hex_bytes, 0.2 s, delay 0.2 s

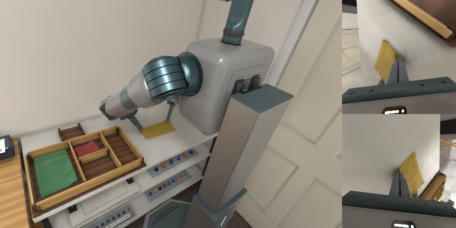R 77 841 1160, -20 79 -58, -13 -61 -78, 2. L -115 841 1034, 62 78 -5, -77 62 17, 1. Base. Camera 855, 7 56 83, 99 -12 0

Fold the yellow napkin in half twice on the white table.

804827801800800800E1380D7E080A7FE80B7FAE10800800800
